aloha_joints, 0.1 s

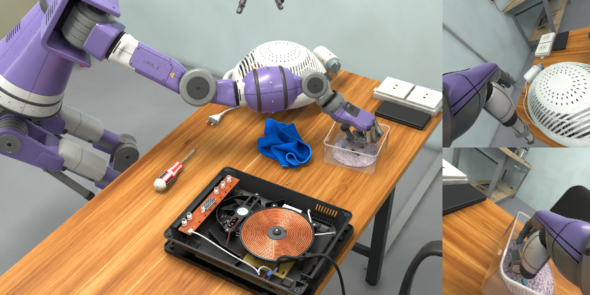R joints 89 24 -21 42 5 -51 42, 752 -418 11, 20 -6 -98, 78 -60 20, 7, tips 18 31 107, 18 63 108, 6 44 72, -10 40 64. L joints 105 6 -48 98 32 -115 56, 564 -24 236, 0 0 -100, -100 0 0, 96, tips 15 12 123, 21 -106 124, 4 -106 125, -13 -107 122. Torso joints 315. Camera 162 -1713 1115, 12 77 -62, 98 -19 -4
[1.840, 0.111, -0.840, 1.713, 0.563, -2.010, 0.969, 1.00, 0.015, 0.012, 0.123, 0.021, -0.106, 0.124, 0.004, -0.106, 0.125, -0.013, -0.107, 0.122, 1.546, 0.427, -0.362, 0.727, 0.080, -0.898, 0.725, 0.07, 0.018, 0.031, 0.107, 0.018, 0.063, 0.108, 0.006, 0.044, 0.072, -0.010, 0.040, 0.064, 0.315]

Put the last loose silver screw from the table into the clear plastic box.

[1.840, 0.111, -0.840, 1.714, 0.563, -2.010, 0.969, 1.00, 0.015, 0.012, 0.123, 0.021, -0.106, 0.124, 0.004, -0.106, 0.125, -0.013, -0.107, 0.122, 1.551, 0.438, -0.356, 0.769, 0.090, -0.942, 0.712, 0.07, 0.018, 0.031, 0.107, 0.018, 0.063, 0.108, 0.006, 0.044, 0.074, -0.010, 0.040, 0.065, 0.315]
